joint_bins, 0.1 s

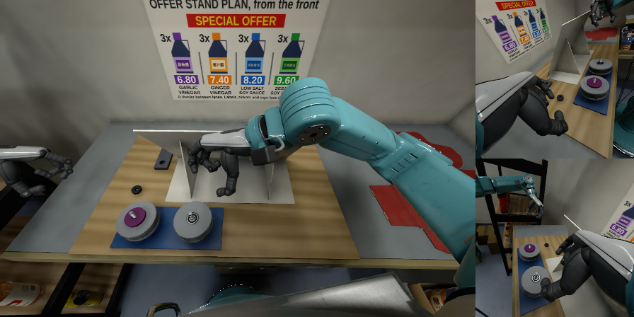R joints 67 33 -56 135 67 -73 61, 330 18 236, -27 41 -87, 78 63 6, 40, tips 15 9 115, 15 84 116, 7 44 74. L joints 46 63 -24 76 110 -95 -35, 430 390 164, -36 -30 -88, -64 77 0, 18, tips 17 -23 107, 17 -70 108, 6 -43 74. Torso joints 354. Base. Camera 129 -13 527, 65 -11 -75, -16 -99 0

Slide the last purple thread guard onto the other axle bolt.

135 132 136 123 139 123 128 106 128 128 128 128 128 128 128 128 128 128 128 128 128 128 128 128 49 128 128 128 128 128 128 128 128 128 128 128 128 128
